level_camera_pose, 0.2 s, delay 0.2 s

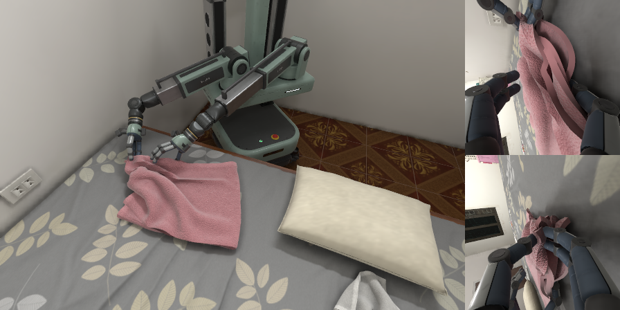R -410 718 657, 6 44 -90, -3 90 44, 4, tips 0 -14 146, 12 7 147, -12 7 147. L -283 717 631, -71 46 -53, 37 89 27, 71, tips 0 45 146, 12 -43 147, -12 -43 147. Camera 775, 1 73 69, 100 -1 0
R397680414506544410497590544004t500500500i500500500m500500500 L429679408429546447537589527071t500500500i500500500m500500500

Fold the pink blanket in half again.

R397678414506544410497590544024t500492499i500514499m500514499 L429679408429546447537589527072
